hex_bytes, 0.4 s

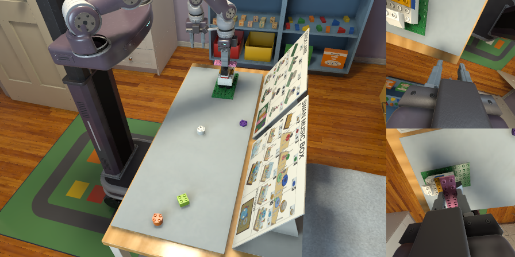R 95 719 1132, 1 100 0, -25 0 -97, 31. L -23 727 1300, -1 100 0, -99 -1 11, 40. Base. Camera 873, -4 70 71, 100 6 0

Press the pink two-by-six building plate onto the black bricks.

7FD7FD813800800800FFF8018067FD800800800941800800800
